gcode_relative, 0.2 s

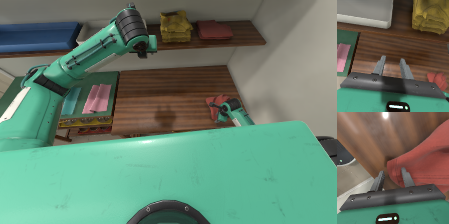R 400 -392 781, 8 -3 -100, 92 -39 8, 46. L 602 40 1189, 64 -6 -76, -9 -100 0, 40. Base. Camera 117 -8 1527, 44 -5 -89, -11 -99 0

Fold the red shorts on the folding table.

T1 G91 G1 X0.2 Y-0.5 Z-5.1
